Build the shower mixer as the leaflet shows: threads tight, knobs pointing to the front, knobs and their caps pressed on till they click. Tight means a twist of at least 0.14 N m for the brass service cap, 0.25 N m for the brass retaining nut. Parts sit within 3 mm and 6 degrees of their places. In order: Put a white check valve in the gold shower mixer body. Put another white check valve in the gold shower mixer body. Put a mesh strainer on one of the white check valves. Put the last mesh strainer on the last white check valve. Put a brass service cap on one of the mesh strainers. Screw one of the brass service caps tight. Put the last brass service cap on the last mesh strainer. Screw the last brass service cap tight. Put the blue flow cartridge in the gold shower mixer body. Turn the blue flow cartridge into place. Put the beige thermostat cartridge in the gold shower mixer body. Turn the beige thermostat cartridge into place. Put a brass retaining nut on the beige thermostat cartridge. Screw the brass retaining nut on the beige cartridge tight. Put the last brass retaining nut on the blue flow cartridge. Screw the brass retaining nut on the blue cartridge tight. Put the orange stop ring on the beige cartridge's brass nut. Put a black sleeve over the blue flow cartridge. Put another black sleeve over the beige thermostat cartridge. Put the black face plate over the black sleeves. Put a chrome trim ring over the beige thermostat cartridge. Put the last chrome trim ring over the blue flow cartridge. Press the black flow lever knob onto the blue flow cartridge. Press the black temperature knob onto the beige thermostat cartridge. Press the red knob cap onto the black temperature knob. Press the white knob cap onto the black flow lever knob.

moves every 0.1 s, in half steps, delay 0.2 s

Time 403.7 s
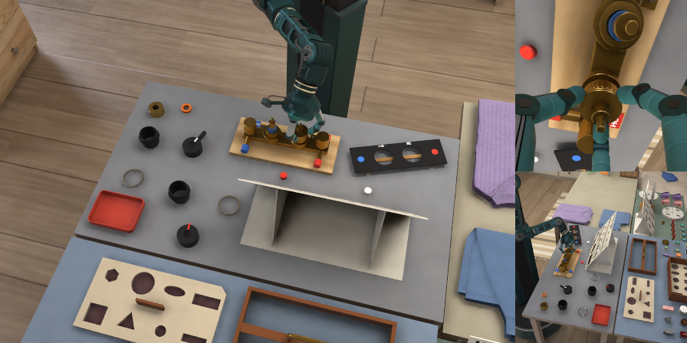C558 R515808476500600500557500582038t500472652i524514652m476514652e496751550

R500500500500554500500
R500500500500554500500
R500500500500554500500
R500500500502554501500
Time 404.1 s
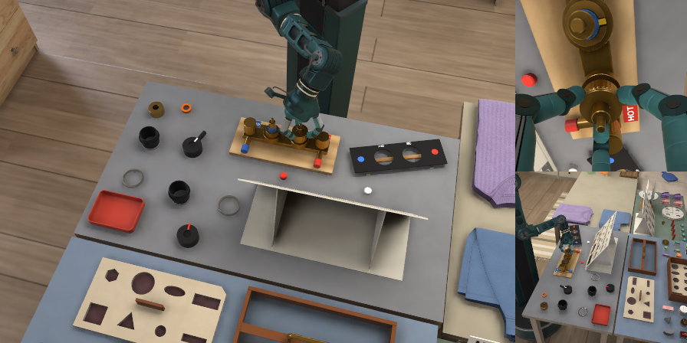C558 R515808476500600500584500554038t500472652i524514652m476514652e499751544

R500500500503554499500
R500500500501546498500
R499500502500526500500
hold
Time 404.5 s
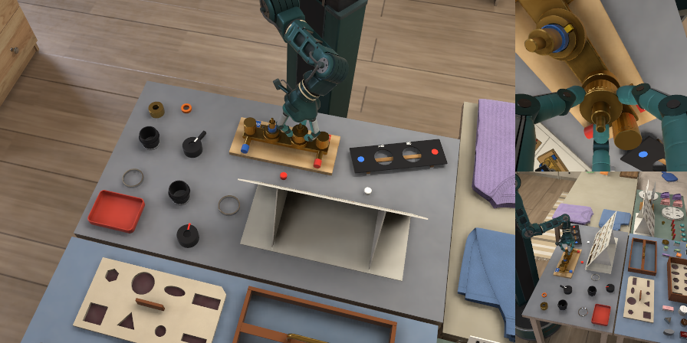C558 R515808476500600500598500518038t500472652i524514652m476514652e502750538

hold
Rt500511496i487492494m513492494
Rt500504499i494497498m506497498
Rt500499500i501500500m499500500
Rt500499500
R500500500t500498500i501501500m499501500
Rt500498500i502501500m499501500
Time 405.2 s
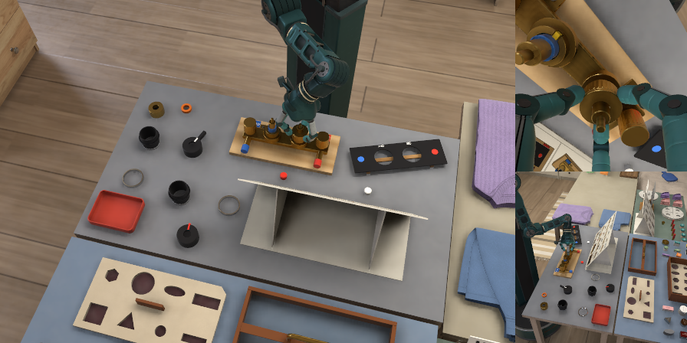C558 R515808476500600500600500506041t500471652i525514652m475514652e503750536

Rt500497500i503502500m498501500
Rt500498500i502501500
Ri502501500
Rm499501500
R500500500500498500500
R500500500500466500500t500499500
R500500500500424500500
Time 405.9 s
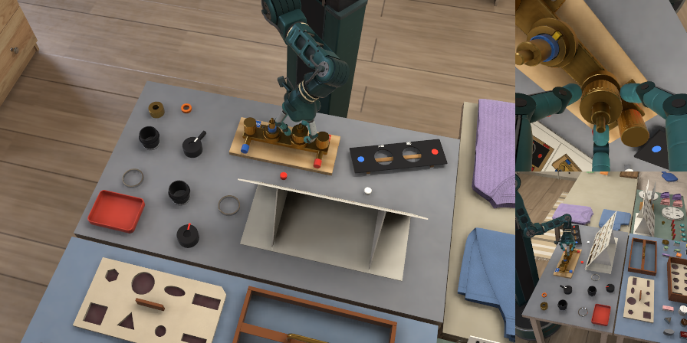C558 R515808476500600500600500507048t500468652i528516652m472516652e503750536

R501500503500398500500
R499500502498392499500
R499500502498390499500
R499500502498390499500
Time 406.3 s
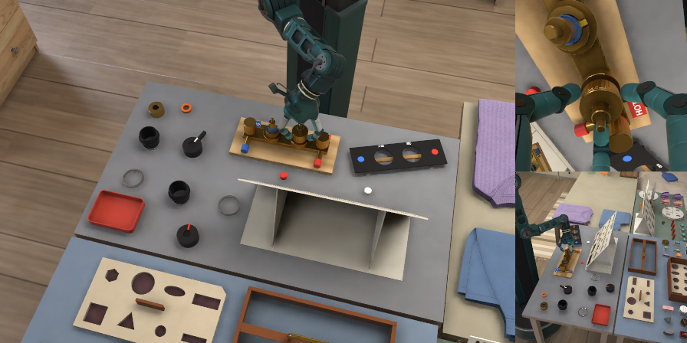C558 R515808476500600501587500549049t500467652i528516652m472516652e500751543

R500500500498394499500
R500500500498402499500
R498498499498426499500
R498498499498462499500
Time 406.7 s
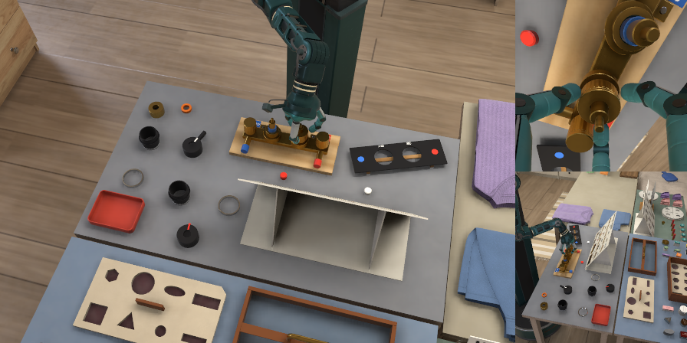C558 R515808477500600501528499596049t500467652i528516652m472516652e495750554

hold
hold
Rt500505500i496497500m504498500
hold
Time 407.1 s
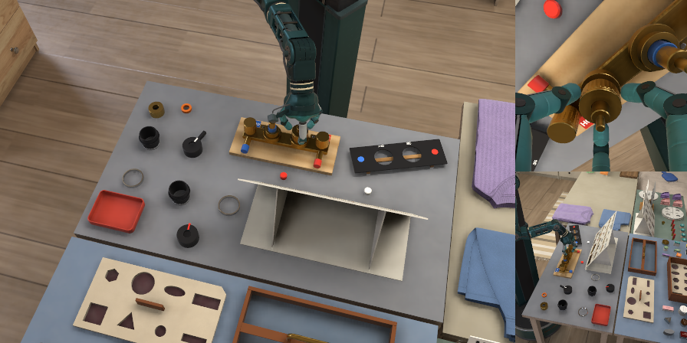C558 R515808476500600500494500600049t500467652i528516652m472516652e494750557

R500500500t500505500m504498500
Rt500499500i496497500m504498500
Rt500499500i499500500m504498500
Rt500504499i496498499m504498499
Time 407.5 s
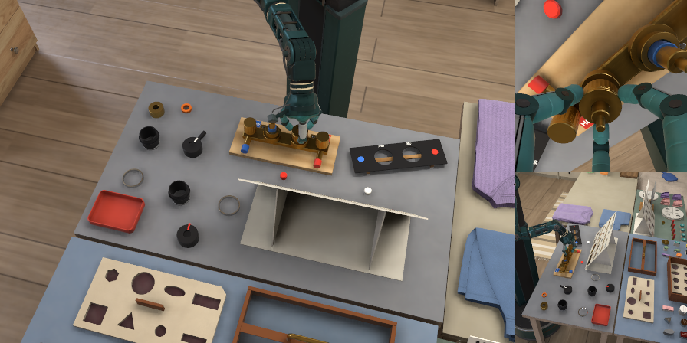C558 R515808476500600500494500600042t500470653i525514653m475514653e494750557

Rt500510497i490494496m510494496
Rt500515495i483490492m516491492
R500500500500510500500t500513495i485491493m514492493
R500500500500532500500t500512496
R500500500500548500500
R500502500500554500500i486492494
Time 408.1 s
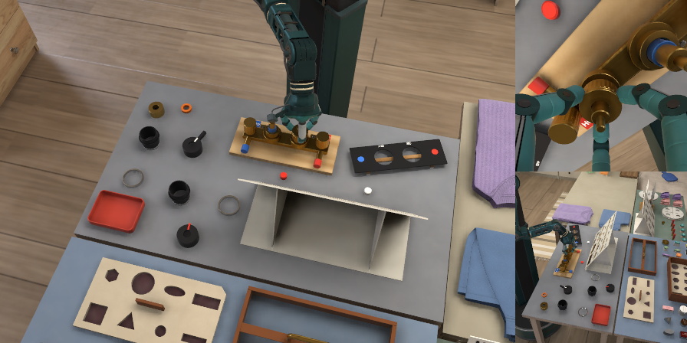C558 R515808476500600500499500600038t500472652i524514652m477513652e494750557

R500502500500556500500
R500500500500556500500
R500500500500554500500
R500502500502554501500
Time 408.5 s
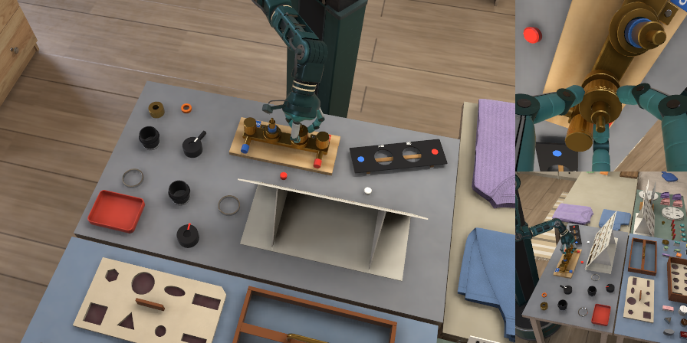C558 R515808476500600500537500593038t500472652i524514652m477513652e494750554

R500500500502554501500i485492494m514492494
R499500502500554500500t500513495i484492493m515492493
R499500502500554500500i483491493m516491493
R497500501500554500500t500514495i483491493
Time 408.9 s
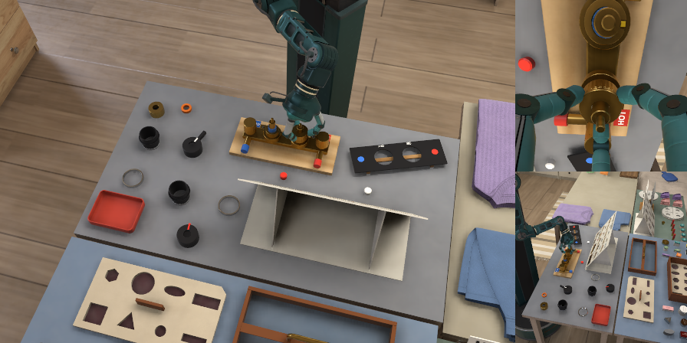C558 R515808476500600500570500572038t500472652i524514652m477513652e497751548

R497500501503556499500t500511496i486493494m514493494
R497498501503556499500t500510497i487494495m512494495
R499498502502554501500t500511496i486493494m514493494
R499500502500554500500t500513495i484492493m516492493
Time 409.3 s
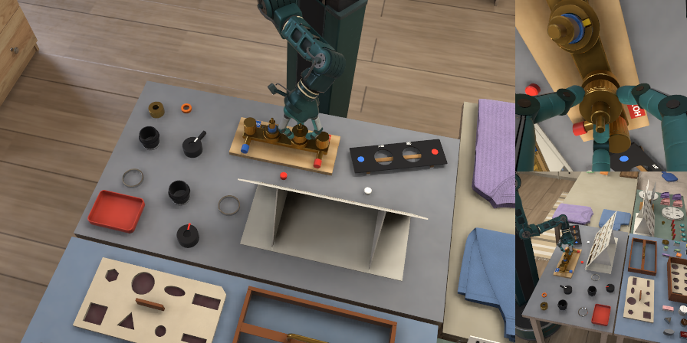C558 R515808476500600500592500539038t500472652i523514652m477513652e500751542

R499500502500542500500i483492493m517491493
R499498502500522500500i483492493m517491493
Ri483492492m517491492
Ri483492492m517492492
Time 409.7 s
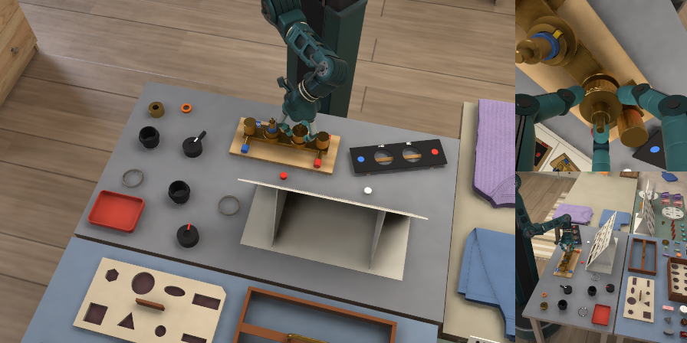C558 R515808476500600500600500507038t500472652i523514652m477513652e503750537

Ri483492492m517492492
Rt500507498i491496497m509496497
Rt500501500i500500501m500500501
Rt500499500i501500500m499500500
Rt500498500i501501500m499501500
Rt500498499i502501499m499501499
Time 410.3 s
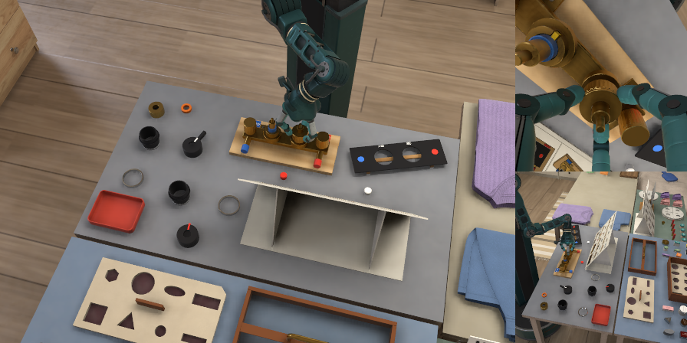C558 R515808476500600500600500505041t500471653i524514653m476514653e503750536

Rt500497499m498501499
Rt500498500i502501500
hold
R501500498500476500500i502501500m499501500
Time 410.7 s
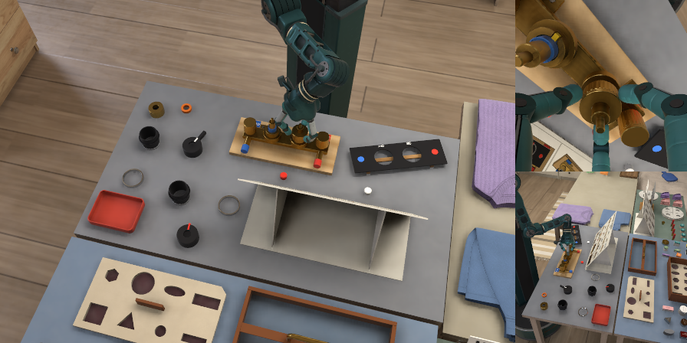C558 R515808476500600500600500506045t500468652i526515652m473515652e503750536

R501500498500434500500
R500500500500402500500
R499500502500392500500
R499500502500390500500t500499500
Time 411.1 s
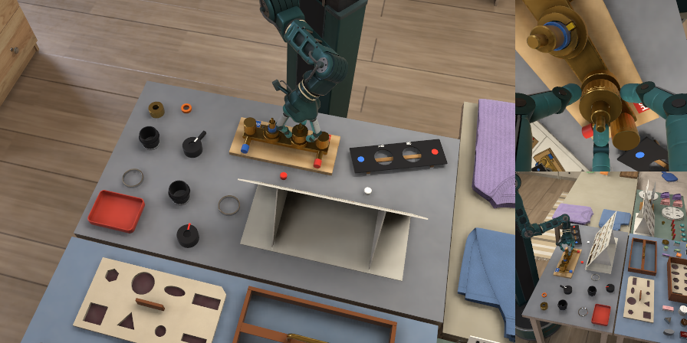C558 R515808476500600500594500535048t500468652i528516652m472516652e501750539

R499500502498390499500
R500500500498392499500
R500500500498398499500
R499498497496416498500
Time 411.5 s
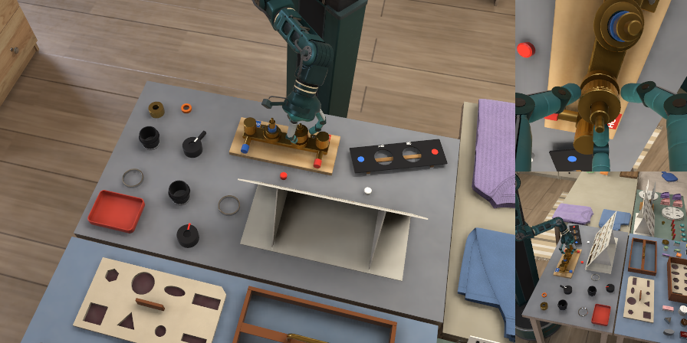C558 R515808477500600501541499591049t500467652i528516652m472516652e496751551

R499498497496452498500
hold
hold
Rt500504500i497498500m503498500
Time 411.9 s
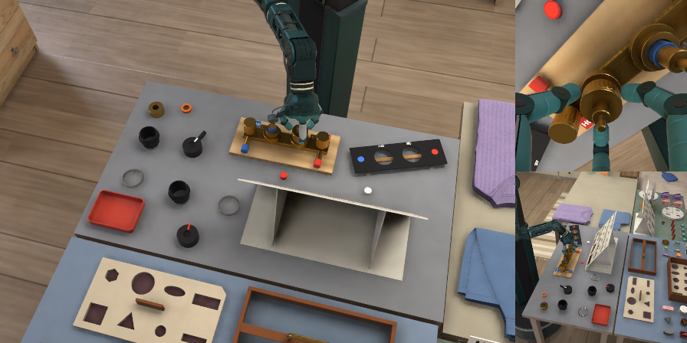C558 R515808476500600499494501600049t500467652i528516652m472516652e494750557

Rt500505500i496498500
Rm503498500
Rt500505500i496498500m503498500
Rt500499500i501500500m503498500
Rt500501500i499500500m499500500
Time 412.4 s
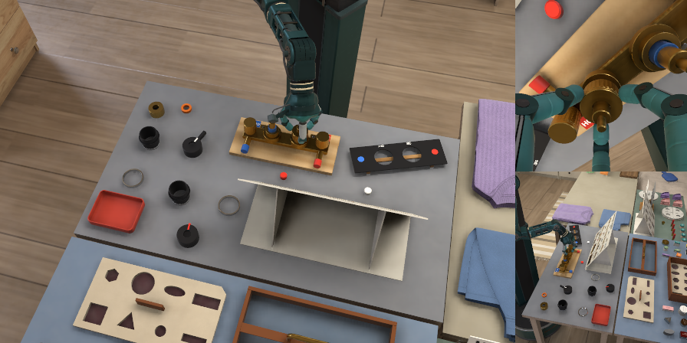C558 R515808476500600499494501600042t500471653i525515653m475514652e494750557

Rt500505498i494496498m505497498
Rt500511496i487492495m511494495
Rt500514495i482490492m516491493
hold
R500500500500508500500
R499500502500528500500
R499498502500546500500
R500500500502554501500
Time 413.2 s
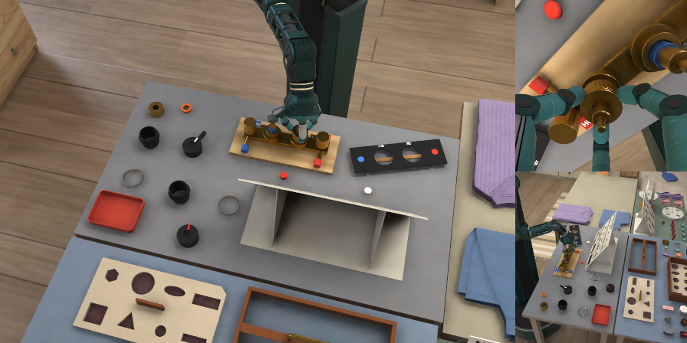C558 R515808476500600499496501600038t500472652i524514652m477514651e494750557

R500500500502554501500
R499498502500554500500
R499500502500554500500
R500500500500556500500
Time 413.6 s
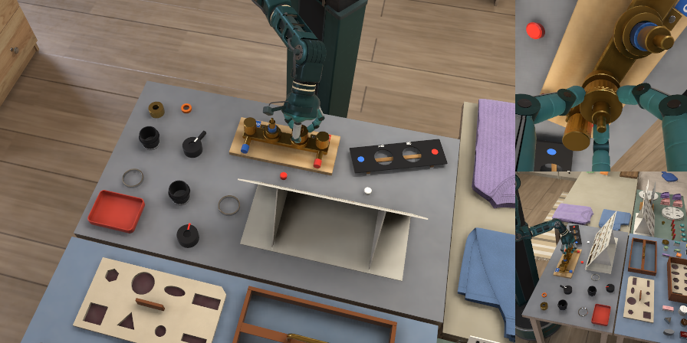C558 R515808476500600500531500595038t500472652i524514652m477514651e495750554

R500500500500554500500
R499498502500554500500
R501498503502554501500
R501498503503554499500
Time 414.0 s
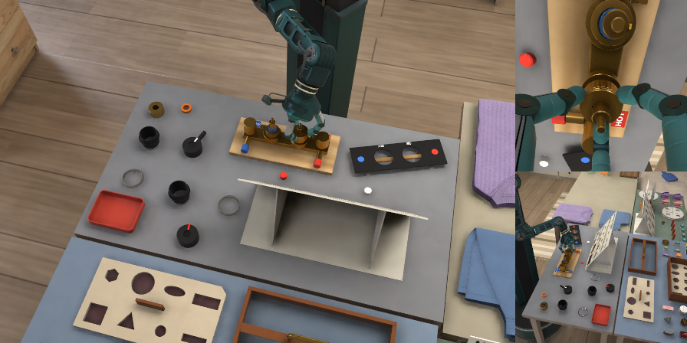C558 R515808476500600499565500576038t500472652i524514652m477514652e496751549

R501498503501554498500
R501498503500554500500
R501498503502554501500
R501498503502554501500
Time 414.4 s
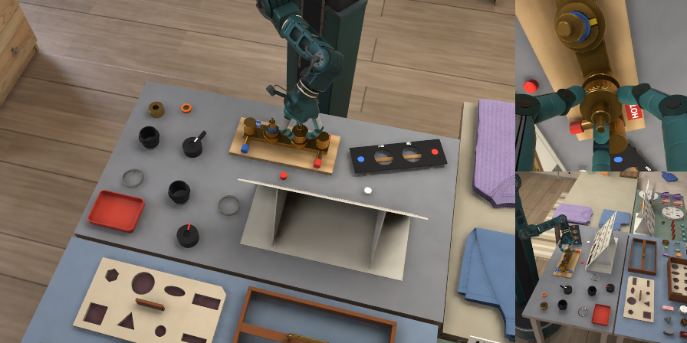C558 R515808476500600500589500545038t500472652i524514652m476514652e500751543

R501498503500546500500
R501498503501526498500
hold
hold
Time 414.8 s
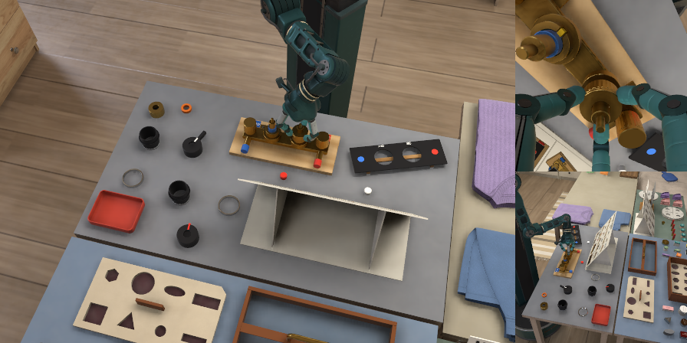C558 R515808476500600499600501510038t500472652i523514652m476514652e502750537

Rt500508497i491494496m509494496
Rt500501500i498499500m502499500
Rt500499500i501500500m499500500
Rt500499500i501501500m499501500
Rt500498499i502501499m499501499
Rt500498500i502501500m498501500
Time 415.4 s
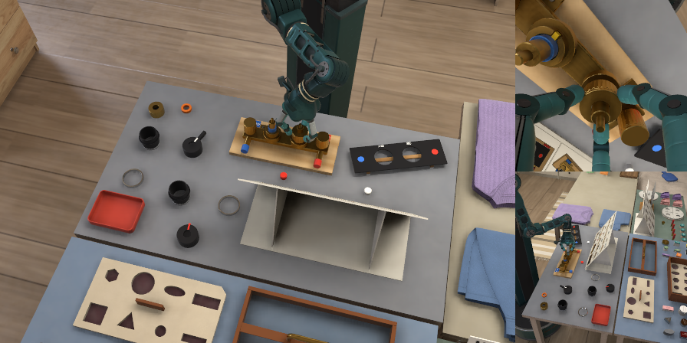C558 R515808476500600500600500506042t500470653i525514653m475515652e503750536

R500500500t500498500i502501500m498501500
Ri502501500
R500500500500484500500i502501500
R500500500500444500500t500499500
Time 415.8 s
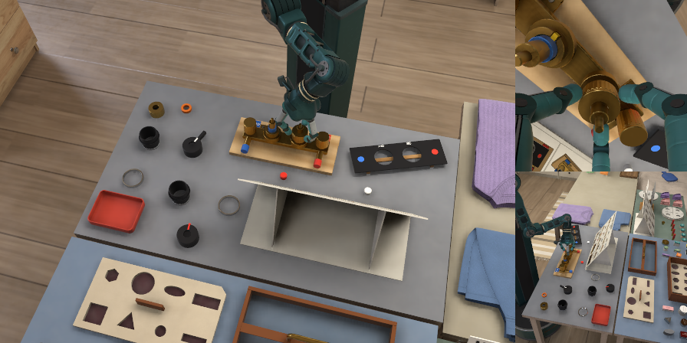C558 R515808477500600500600500506046t500468652i526515652m473516652e503750536

R500502500500408500500
R500500500500392500500
R500500500498390499500
R498500499498390499500
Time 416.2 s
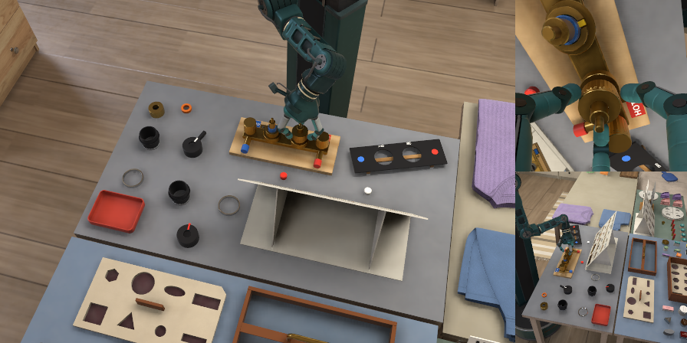C558 R515808476500600501587499549048t500467652i528516652m472516652e500751542

R497500501498392499500i501500500m499500500
R498500499498396499500
R501500498496410498500
R501500498496446498500
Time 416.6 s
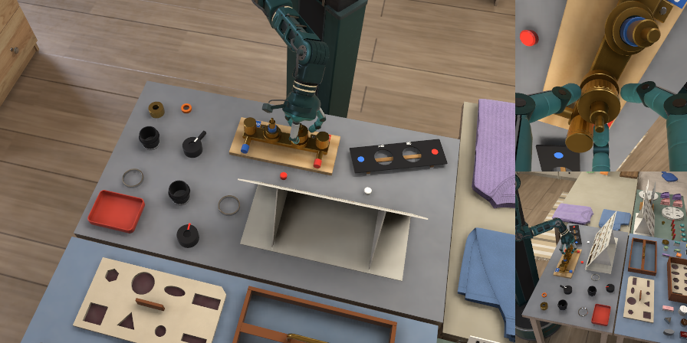C558 R515808477500600501527499596049t500467652i528516652m472516652e495751553

R498500499498480499500
R498500499
R500500500t500503500i498499500m502499500
Rt500505500i496498500m504498500
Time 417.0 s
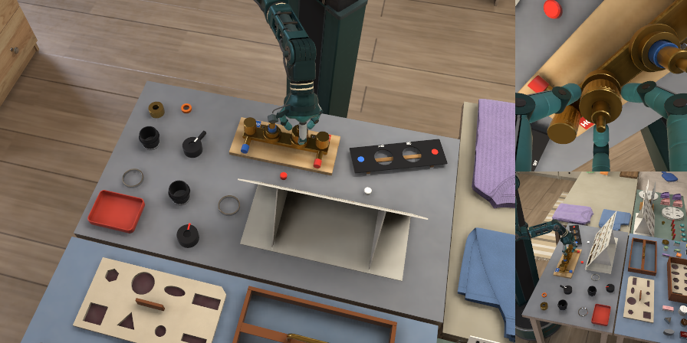C558 R515808476500600500494500600049t500467652i529516652m472516652e494750557

Rt500505500
Rt500505500i496498500m504498500
Rt500499500i496498500m504498500
Ri501500500
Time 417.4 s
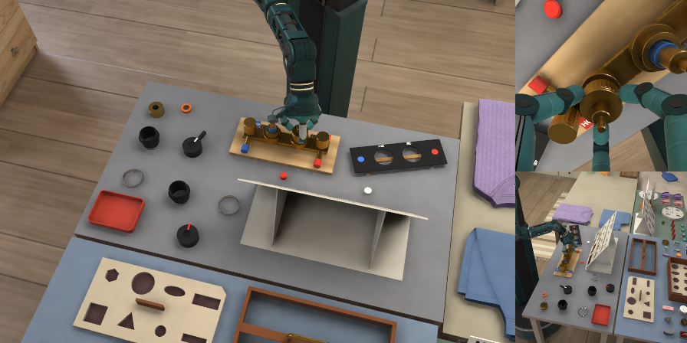C558 R515808476500600500494500600042t500471653i526515652m475514652e494750557

Rt500505498i495497498m504498498
Rt500511496i489494495m510494495
Rt500516494i483490492m516491492
Rt500515495
R500498500500504500500i484491493
R499498502500524500500
R499498502500544500500
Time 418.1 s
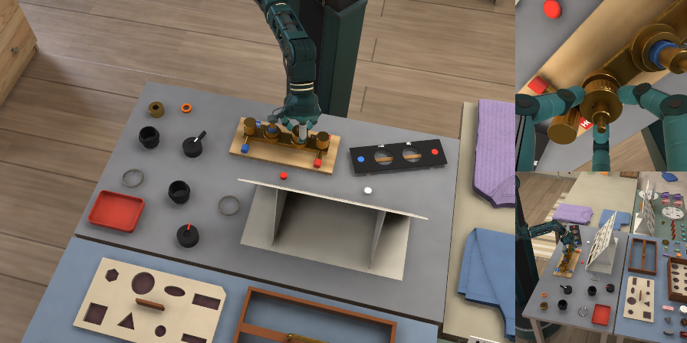C558 R515808476500600500494500600038t500472652i524514652m477513651e494750557

R499500502500552500500
R499500502500554500500
R499498502500556500500
R499498502502556501500
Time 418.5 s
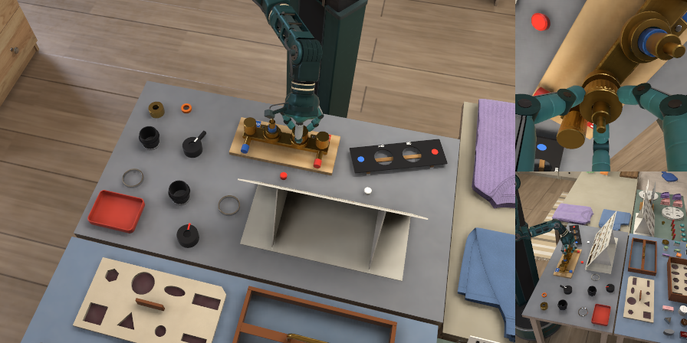C558 R515808476500600500519500598038t500472652i524514652m477513651e494750555

R499498502502554501500
R499498502500554500500
R499498502500554500500
R499498502502554501500
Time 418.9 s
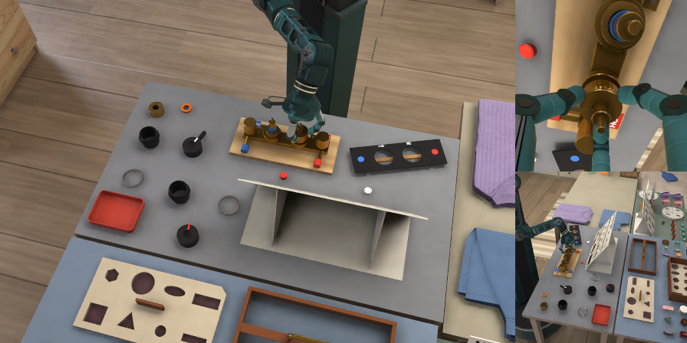C558 R515808476500600500556500583038t500472652i524514652m477513651e496751550

R499498502502554501500
R499498502500554500500
R501498503501554498500i484492494
R501498503501554498500i484492494
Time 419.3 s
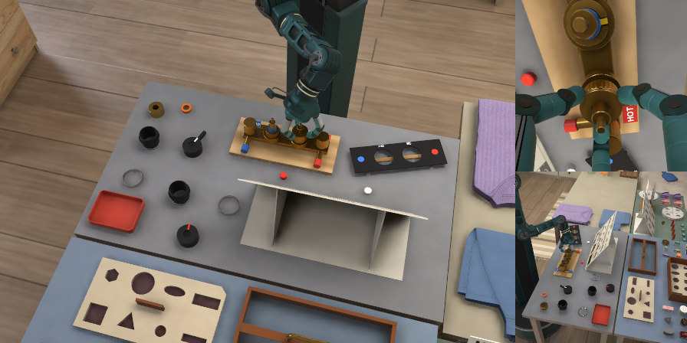C558 R515808476500600500583500556038t500472652i524514652m477513651e499751544

R501498503502554501500i484492494
R501498503502550501500i484493493
R501498503500530500500i484493493
R500498504501510498500i484493493
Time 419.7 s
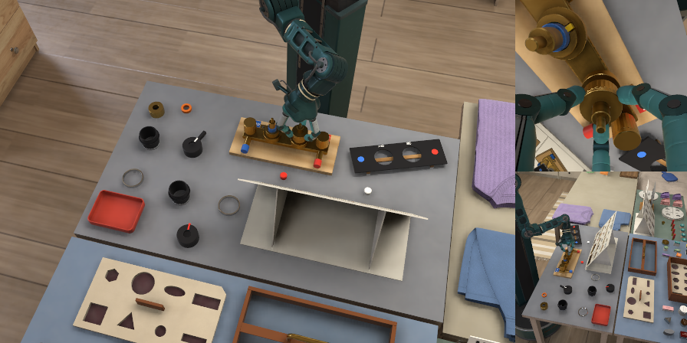C558 R515808476500600499598500520038t500472652i524514652m477513652e502750538

Ri484493493
Ri484493493
R499500502500500500500i484493493
Ri484493493
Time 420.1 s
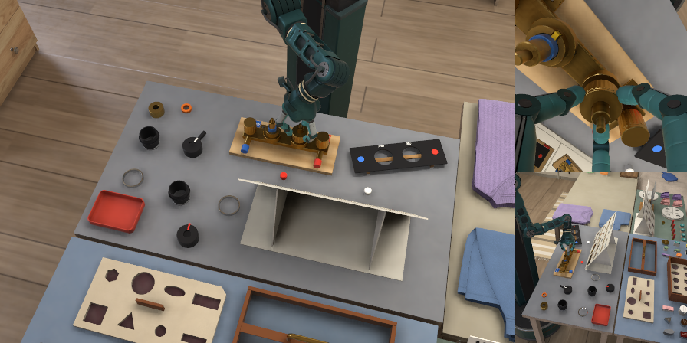C558 R515808476500600500600500506038t500472652i524514652m477514652e503750536

Ri484493493
Ri484493493
R500500500500500500500i484493493
Ri484493493
Ri483493493
Ri483493493
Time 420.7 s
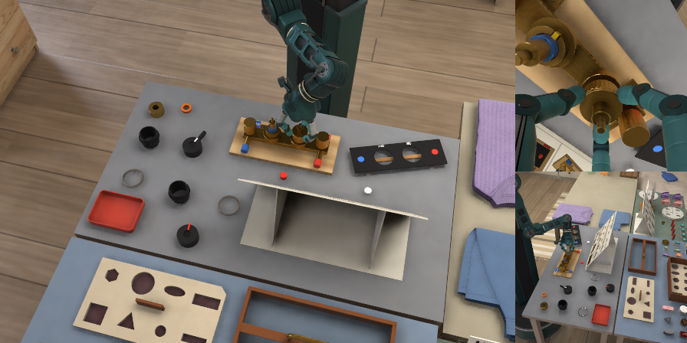C558 R515808476500600500600500505038t500472652i524514652m477513652e503750536

Rt500513495i485494494m514493494
Rt500506498i493497498m506497498
Rt500499500i500500501m499500500
Ri501500500
Rt500498500i501501500m499501500
Rt500498500i502501499m499501500
Rt500497500i503501500m498501500
Ri502501500m498501500
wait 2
R500500500500498500500i501501500m499501500
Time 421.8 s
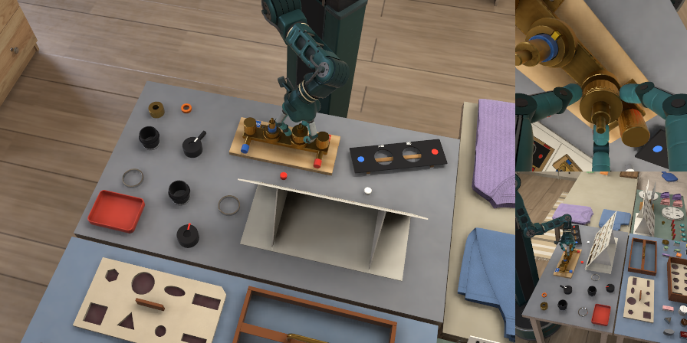C558 R515808476500600500600500506047t500468653i527516652m473516652e503750536

R500498500500468500500
R501498503500426500500
R501498503500398500500
R499500502500392500500
R497500501500392500500
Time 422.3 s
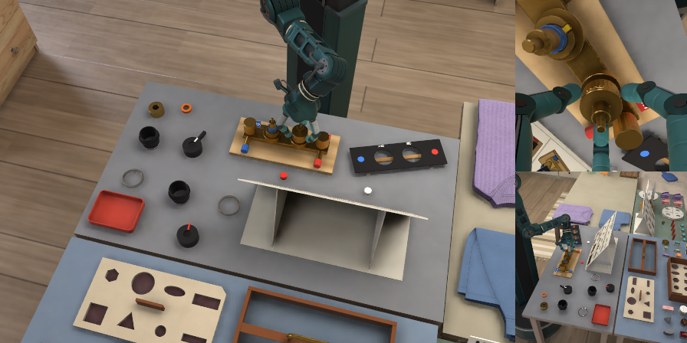C558 R515808476500600500595500530049t500467653i528516652m472516652e501751540

R497500501498390499500
R500500500498392499500
R500500500498398499500
R501498498496422498500
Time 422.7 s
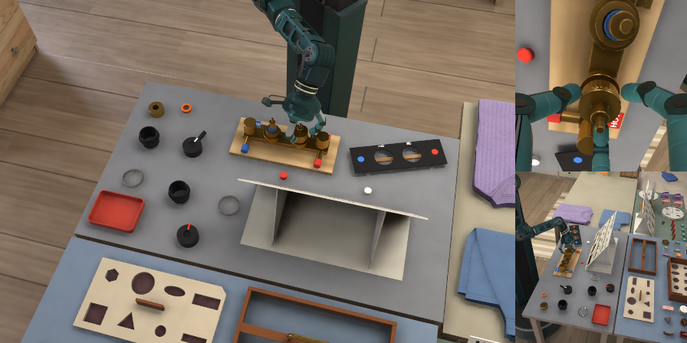C558 R515808477500600501547499588049t500467653i529516652m472516652e495751551

R499498497496460498500
hold
hold
Rt500505500i496498500m503498500
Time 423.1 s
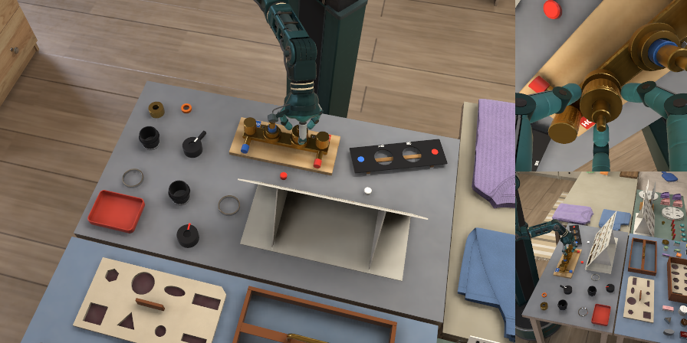C558 R515808476500600499494501600049t500467653i529516652m472516652e494750557

hold
Rt500505500i496498500m503498500
Rt500501499i496498500m503498500
Ri499500500m503498500
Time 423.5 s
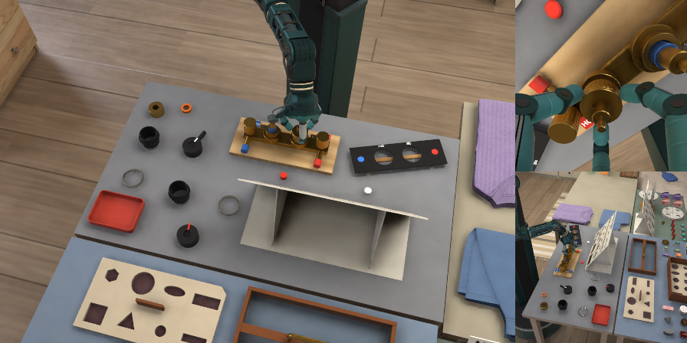C558 R515808476500600499494501600044t500471653i526515652m474515652e494750557

Rt500502499m500500501
Rt500508498i493496497m506497498
Rt500512496i486492494m512493494
Rt500515495i483490492m516490492
hold
R501498503502512501500
R501498503502532501500
R501498503501548498500
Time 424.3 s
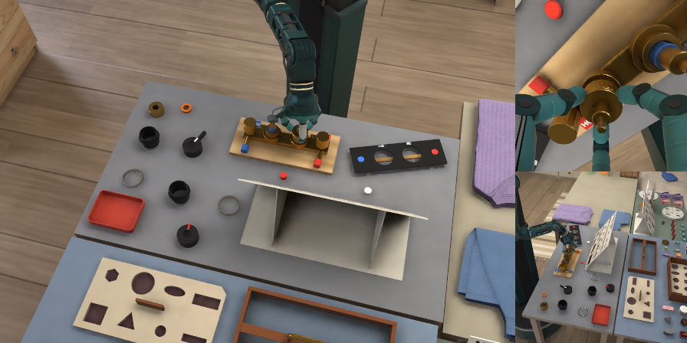C558 R515808476500600499495501600038t500473652i524514652m476514652e494750557

R501498503500556500500
R501498503500556500500
R501498503500556500500
R501498503500556500500
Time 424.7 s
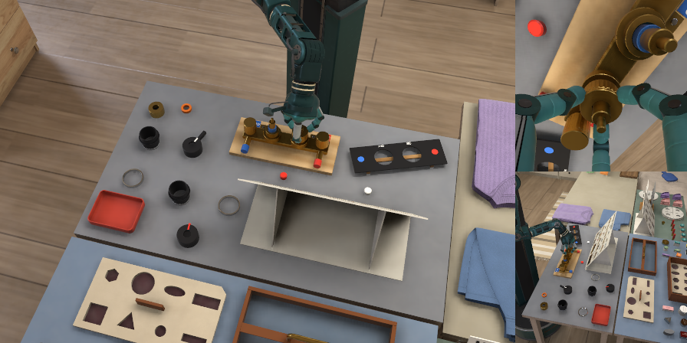C558 R515808476500600500528500596038t500473652i524514652m477514652e494750555

R501498503502556501500
R501498503502556501500
R501498503500556500500
R501498503500554500500
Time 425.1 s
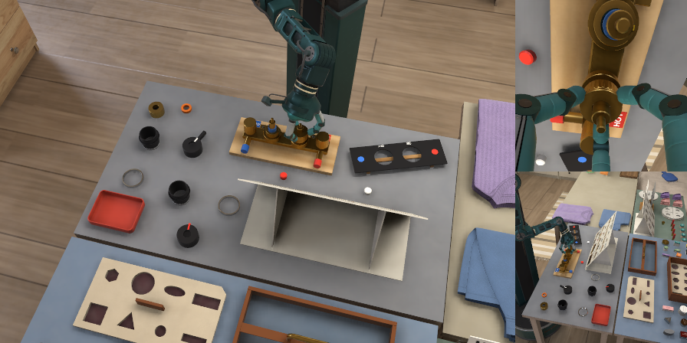C558 R515808476500600500562500578038t500473652i524514652m476514652e496751550

R499498502503554499500
R499498502503556499500
R501498503502556501500
R501498503500554500500
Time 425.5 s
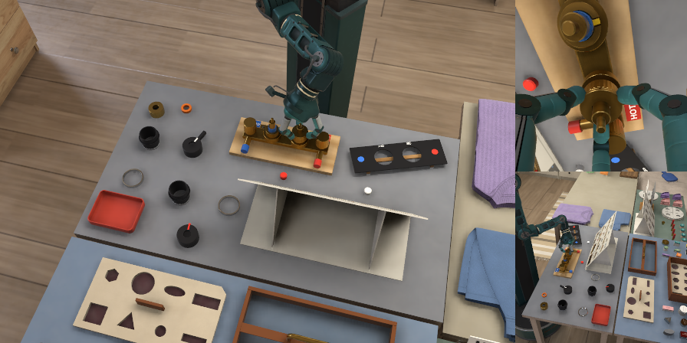C558 R515808476500600500588500548038t500473652i524514652m476514652e499751544

R501498503500554500500
R501498503500544500500
hold
hold
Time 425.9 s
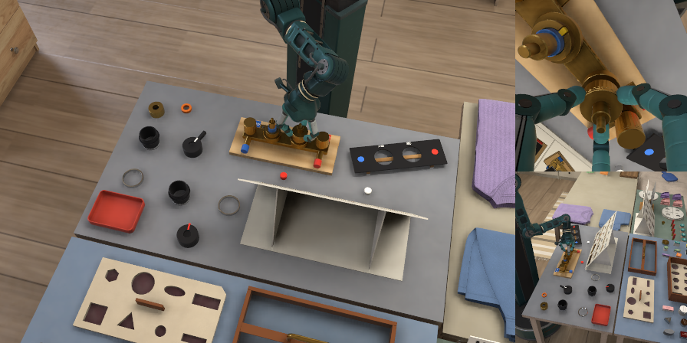C558 R515808476500600499599500511038t500473652i524514652m476514652e502750538

R501498503503500499500
hold
hold
Rt500507498i492495497m508495497
